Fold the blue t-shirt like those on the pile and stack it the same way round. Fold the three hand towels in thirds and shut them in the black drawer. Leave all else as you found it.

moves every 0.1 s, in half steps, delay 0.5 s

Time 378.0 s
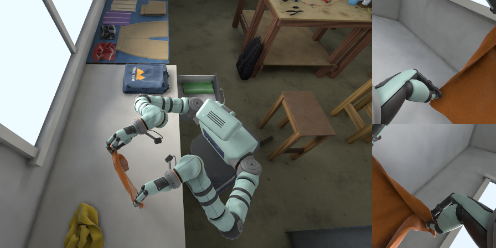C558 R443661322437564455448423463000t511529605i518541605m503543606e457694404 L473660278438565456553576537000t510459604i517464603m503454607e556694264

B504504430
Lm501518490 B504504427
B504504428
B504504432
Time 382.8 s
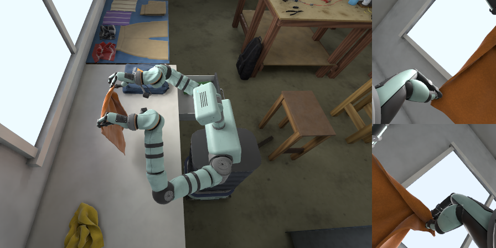C558 R427661400423564495436423496000t511529605i518540605m503543606e481694463 L429660347424565496565576504000t510459603i517464603m504453608e492694292

hold
hold
hold
hold
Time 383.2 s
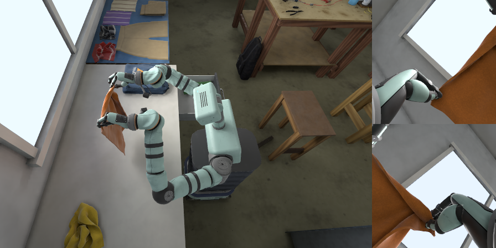C558 R427661400423564495436423496000t511529605i518540605m503543606e481694463 L429660347424565496565576504000t510459603i517464603m504453608e492694292

hold
hold
hold
hold
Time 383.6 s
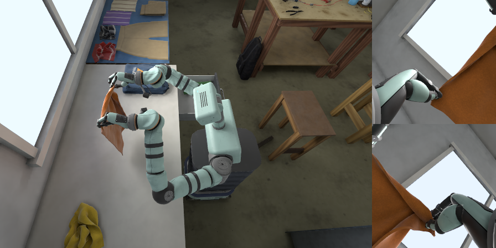C558 R427661400423564495436423496000t511529605i518540605m503543606e481694463 L429660347424565496565576504000t510459603i517464603m504453608e492694292

hold
hold
R506500500502502492500 L506500498500500494500
R508500501503504484500 L510502499501500488500i497518489
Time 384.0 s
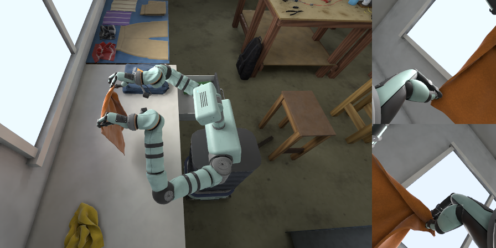C558 R427661400423564495436423496000t511529605i518540605m503543606e481694463 L429660347424565496565576504000t510459603i517464603m504453608e492694292

R510498501503506478500 L512502501501498484500
R512500499505506476500 L512502501501498482500
R512500499505506476500 L514504501501498482500
R512500499506506474500 L514504501501500482500
